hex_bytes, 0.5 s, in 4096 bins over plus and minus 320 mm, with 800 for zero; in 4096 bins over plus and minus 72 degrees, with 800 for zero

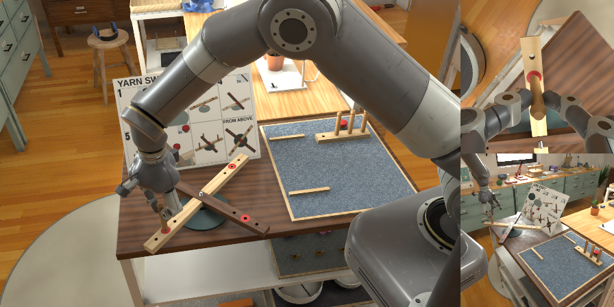R -193 744 699, -5 100 5, -73 -7 68, 9, tips 0 -18 176, 30 106 171, 0 15 178, -30 96 176. Base. Camera 885, -2 64 77, 100 4 0

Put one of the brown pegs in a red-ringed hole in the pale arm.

7FE7FF83F800800800FFF800800800800800800800800800800800800800800800
